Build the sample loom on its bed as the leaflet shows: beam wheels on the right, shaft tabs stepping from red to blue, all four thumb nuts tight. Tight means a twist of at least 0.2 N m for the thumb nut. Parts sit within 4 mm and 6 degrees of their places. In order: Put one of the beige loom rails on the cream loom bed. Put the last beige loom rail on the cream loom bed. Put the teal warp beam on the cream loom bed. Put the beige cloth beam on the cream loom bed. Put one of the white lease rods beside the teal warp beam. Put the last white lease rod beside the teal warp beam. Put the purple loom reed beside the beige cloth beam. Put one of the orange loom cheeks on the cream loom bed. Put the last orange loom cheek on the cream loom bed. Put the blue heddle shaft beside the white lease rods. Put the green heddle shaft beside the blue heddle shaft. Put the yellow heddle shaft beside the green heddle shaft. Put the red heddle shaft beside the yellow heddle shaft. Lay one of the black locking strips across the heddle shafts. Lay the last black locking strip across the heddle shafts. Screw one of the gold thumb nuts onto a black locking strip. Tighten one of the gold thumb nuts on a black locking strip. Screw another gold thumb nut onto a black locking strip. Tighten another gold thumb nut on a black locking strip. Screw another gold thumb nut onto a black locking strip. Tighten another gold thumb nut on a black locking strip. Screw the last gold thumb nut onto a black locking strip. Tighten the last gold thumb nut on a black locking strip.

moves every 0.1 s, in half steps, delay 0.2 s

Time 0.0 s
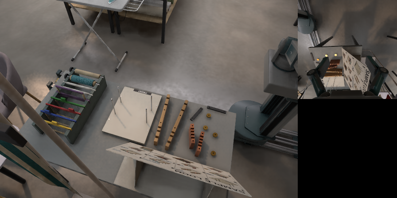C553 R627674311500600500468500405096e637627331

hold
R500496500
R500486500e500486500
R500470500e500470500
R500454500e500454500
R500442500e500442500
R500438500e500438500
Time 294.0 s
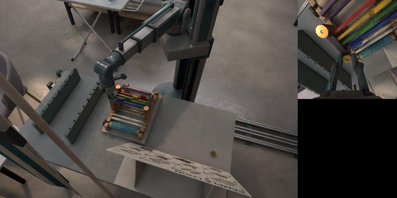C553 R449733427500600500550500413025e463678446

R500500500500652500500
R500500500500650500500
R500500500500650500500
R500500500500652500500
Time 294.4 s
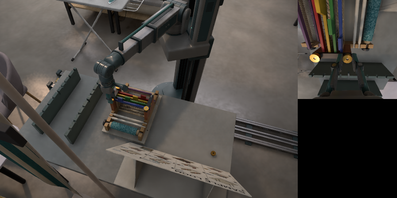C553 R450733427500600501463501407025e463678446

R500500500500652500500
R500500500500652500500
R500500500500642500500
R500500500500602500500
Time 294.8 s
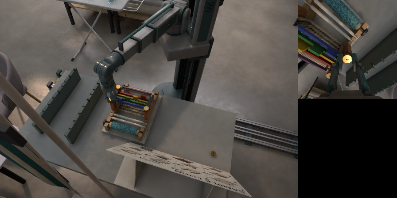C553 R450733426500600500404501471025e463678446

hold
hold
hold
hold
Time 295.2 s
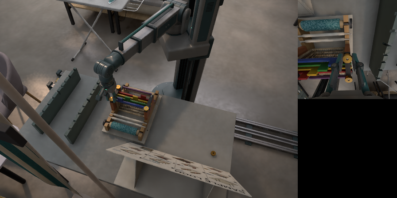C553 R450733425501600500406501535025e463678447

R500500500500450500514
R500500500500400500506
R500500500500364500500
R500498500500354500500
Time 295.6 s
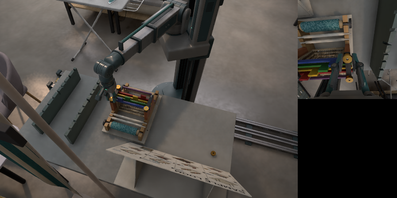C553 R450733425501600500405501531025e463678447

R500498500500350500500
R498500500500348500500
R500500500500348500500
R500500500500350500500
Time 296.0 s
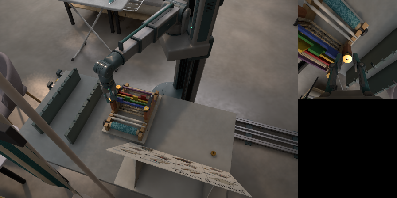C553 R450733426500600500413500451031e463678446

R500500500500350500500
R500500500500350500500
R500500500500348500500
R500500500500348500500
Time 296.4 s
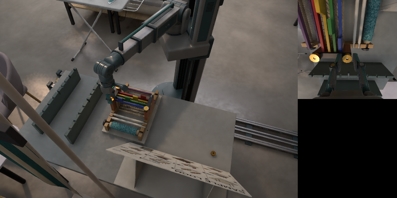C553 R449733427500600500484500401031e463678446

R500500500500348500500
R500500500500350500500
R500500500500350500500
R500500500500350500500
